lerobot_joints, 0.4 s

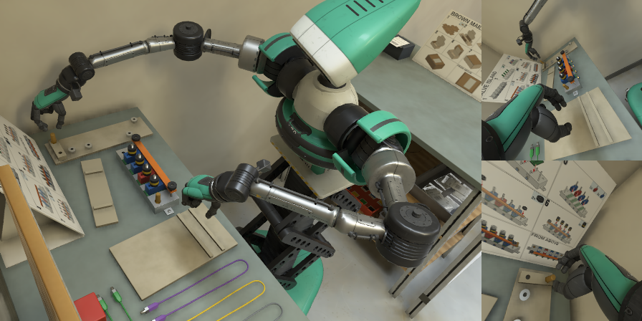R joints 96 46 -98 53 79 -49 27, 697 -415 945, 0 1 -100, 97 -24 0, 22, tips 15 28 125, 24 65 125, 6 66 126, -10 40 66, -21 39 59. L joints 116 57 -109 114 114 -49 -25, 446 92 1012, 1 -1 -100, -28 96 -1, 34, tips 15 -23 124, 23 -71 125, 6 -71 125, -10 -40 66, -21 -39 60. Torso joints 260. Base. Camera 800 638 1801, -46 -57 -68, -85 50 16
{"right_j1.pos": 96.1, "right_j2.pos": 46.3, "right_j3.pos": -98.2, "right_j4.pos": 52.8, "right_j5.pos": 79.4, "right_j6.pos": -49.0, "right_j7.pos": 27.0, "right_grip.pos": 23, "right_thumb_x.pos": 14.9, "right_thumb_y.pos": 28.3, "right_thumb_z.pos": 124.7, "right_index_x.pos": 24.0, "right_index_y.pos": 65.0, "right_index_z.pos": 125.3, "right_middle_x.pos": 6.2, "right_middle_y.pos": 65.7, "right_middle_z.pos": 125.8, "right_ring_x.pos": -9.6, "right_ring_y.pos": 40.1, "right_ring_z.pos": 65.6, "right_little_x.pos": -21.2, "right_little_y.pos": 38.5, "right_little_z.pos": 59.0, "left_j1.pos": 116.4, "left_j2.pos": 56.7, "left_j3.pos": -108.7, "left_j4.pos": 114.0, "left_j5.pos": 114.0, "left_j6.pos": -48.8, "left_j7.pos": -25.0, "left_grip.pos": 35, "left_thumb_x.pos": 15.0, "left_thumb_y.pos": -22.7, "left_thumb_z.pos": 124.1, "left_index_x.pos": 23.4, "left_index_y.pos": -71.2, "left_index_z.pos": 125.2, "left_middle_x.pos": 6.2, "left_middle_y.pos": -71.1, "left_middle_z.pos": 125.2, "left_ring_x.pos": -9.9, "left_ring_y.pos": -40.2, "left_ring_z.pos": 66.1, "left_little_x.pos": -21.0, "left_little_y.pos": -39.1, "left_little_z.pos": 59.8, "t1.pos": 260.3, "forward.pos": 0.0, "left.pos": 0.0, "turn_left.pos": 0.0}

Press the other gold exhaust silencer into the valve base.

{"right_j1.pos": 94.8, "right_j2.pos": 45.7, "right_j3.pos": -98.8, "right_j4.pos": 51.9, "right_j5.pos": 79.6, "right_j6.pos": -47.4, "right_j7.pos": 27.1, "right_grip.pos": 23, "right_thumb_x.pos": 15.0, "right_thumb_y.pos": 27.7, "right_thumb_z.pos": 124.7, "right_index_x.pos": 24.0, "right_index_y.pos": 64.9, "right_index_z.pos": 125.4, "right_middle_x.pos": 6.2, "right_middle_y.pos": 65.8, "right_middle_z.pos": 125.8, "right_ring_x.pos": -9.7, "right_ring_y.pos": 40.3, "right_ring_z.pos": 65.3, "right_little_x.pos": -20.9, "right_little_y.pos": 38.6, "right_little_z.pos": 59.1, "left_j1.pos": 116.4, "left_j2.pos": 56.6, "left_j3.pos": -108.7, "left_j4.pos": 113.9, "left_j5.pos": 114.0, "left_j6.pos": -48.7, "left_j7.pos": -25.1, "left_grip.pos": 35, "left_thumb_x.pos": 15.1, "left_thumb_y.pos": -22.4, "left_thumb_z.pos": 124.1, "left_index_x.pos": 23.4, "left_index_y.pos": -70.8, "left_index_z.pos": 125.1, "left_middle_x.pos": 6.2, "left_middle_y.pos": -71.1, "left_middle_z.pos": 125.1, "left_ring_x.pos": -10.0, "left_ring_y.pos": -40.2, "left_ring_z.pos": 65.9, "left_little_x.pos": -21.6, "left_little_y.pos": -39.1, "left_little_z.pos": 59.2, "t1.pos": 260.7, "forward.pos": 0.1, "left.pos": 0.0, "turn_left.pos": 0.0}
